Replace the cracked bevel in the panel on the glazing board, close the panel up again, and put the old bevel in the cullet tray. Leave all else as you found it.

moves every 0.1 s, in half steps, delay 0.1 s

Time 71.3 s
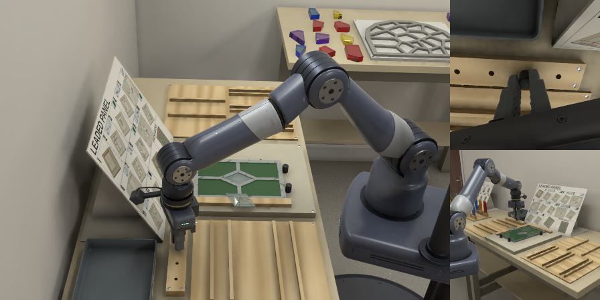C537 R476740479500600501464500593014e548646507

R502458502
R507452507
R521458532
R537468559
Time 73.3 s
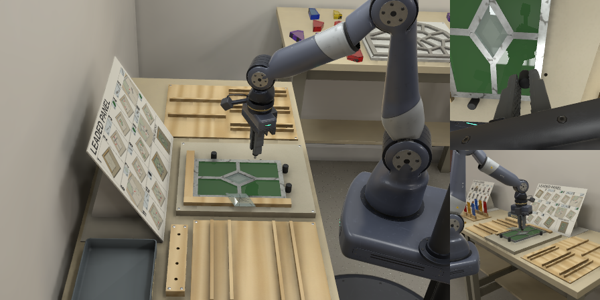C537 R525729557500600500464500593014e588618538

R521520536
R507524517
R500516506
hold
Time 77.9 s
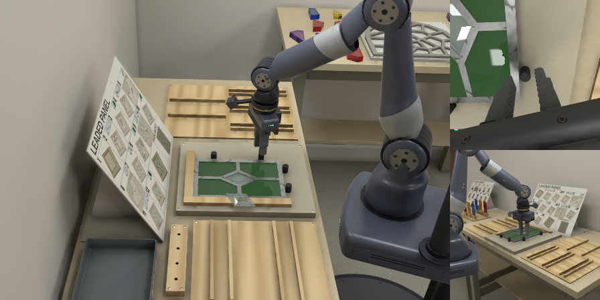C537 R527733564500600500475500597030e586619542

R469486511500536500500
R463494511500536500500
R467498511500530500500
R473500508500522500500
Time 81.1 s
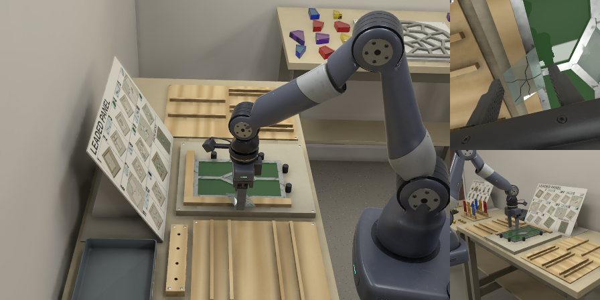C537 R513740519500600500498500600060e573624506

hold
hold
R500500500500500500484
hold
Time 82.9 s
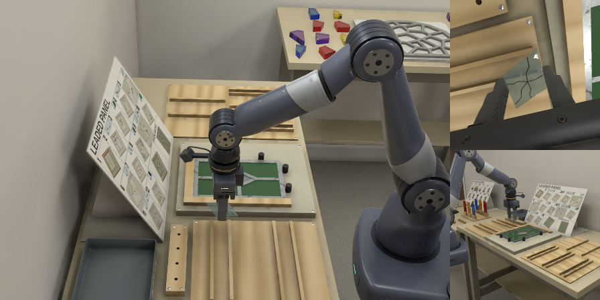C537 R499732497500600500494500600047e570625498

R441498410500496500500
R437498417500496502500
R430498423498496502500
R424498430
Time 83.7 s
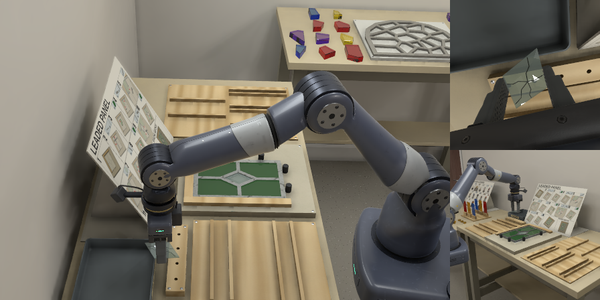C537 R466732464501600500490500599047e546645483

R418496477
R443496485
R467498493
R486498497
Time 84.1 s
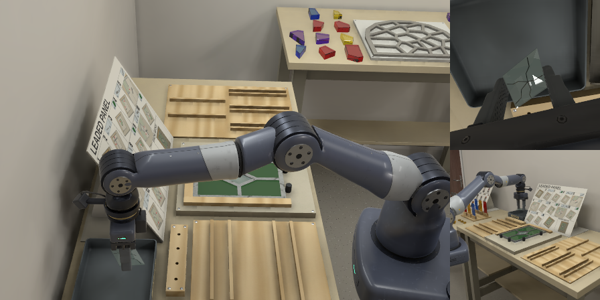C537 R449731459500600500490500599047e532668478

hold
hold
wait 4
R502496504
hold
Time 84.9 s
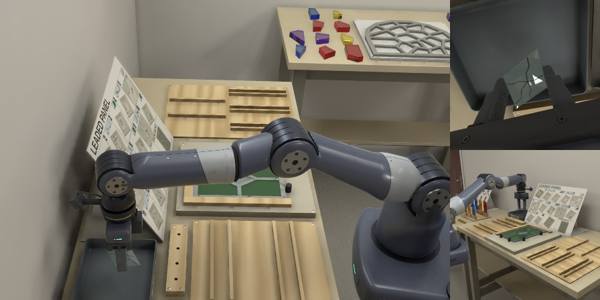C537 R449731459500600500490500599047e531669478

hold
hold
R504506500
R506518500
R506534500
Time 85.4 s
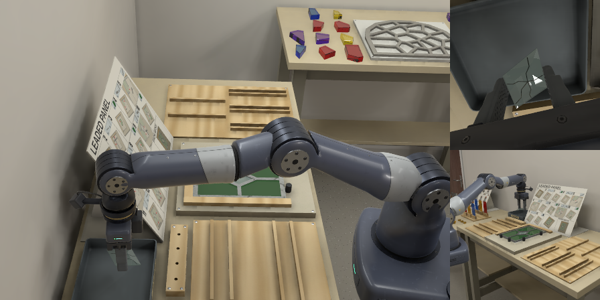C537 R449732459500600500490500599047e531669478

R504544502
R502546502
R502540500
R502528500
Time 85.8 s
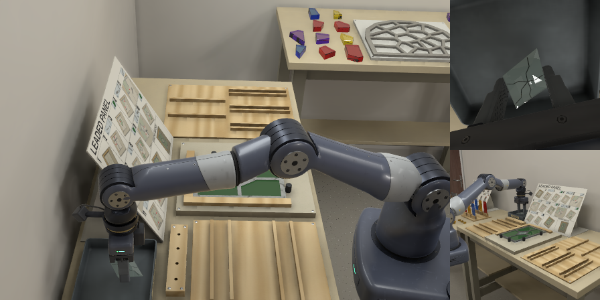C537 R449741459500600500490500599047e531670478

R502516500
R502510502
R504508502
R504504502
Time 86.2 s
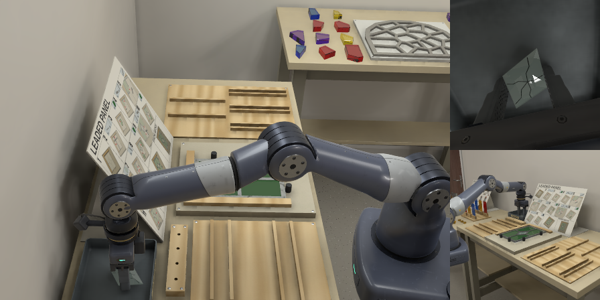C537 R449747459500600500490500599047e530671478

hold
hold
R502500502500500500515
R504498502500500500509
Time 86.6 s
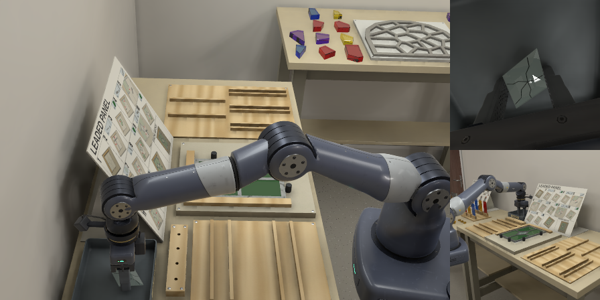C537 R449747459500600500490500599047e530671478

hold
hold
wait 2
R500488500
R500474498
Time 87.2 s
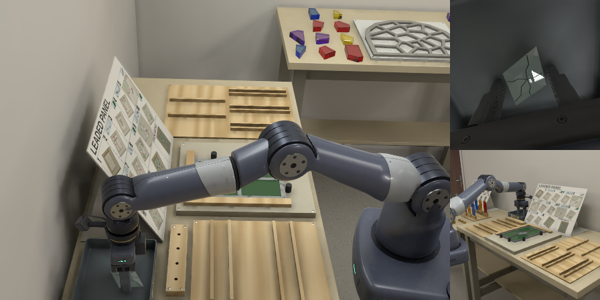C537 R450747459500600500490500599056e531671478

R502452498
R504434500
R510420505
R519414511500500500540
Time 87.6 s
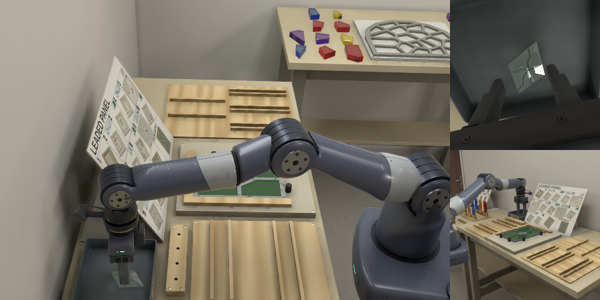C537 R450737458500600500490500599056e532668478

R537410515500500500540
R556416518500500500540
R560428519500500500540
R556444518500500500534
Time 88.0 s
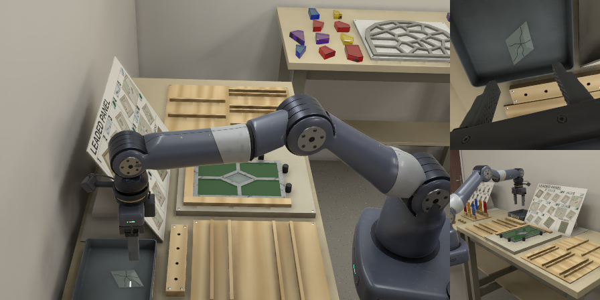C537 R457719461499600500490500599075e540653480

R543464513
R527478506
R514490503
hold
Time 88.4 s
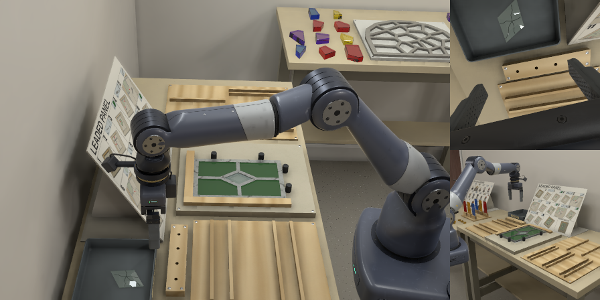C537 R466711463499600500490500599110e548642482

hold
hold
hold
hold
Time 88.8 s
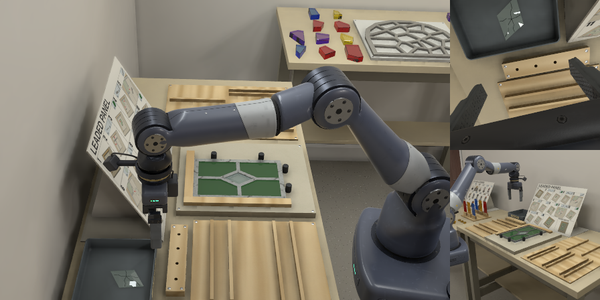C537 R466710463499600500490500599109e549642482

hold
hold
hold
hold
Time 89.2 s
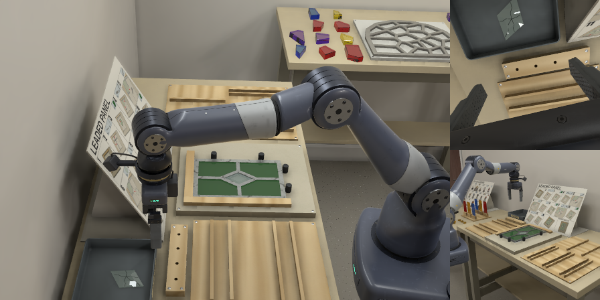C537 R466710463499600500490500599109e549642482

done
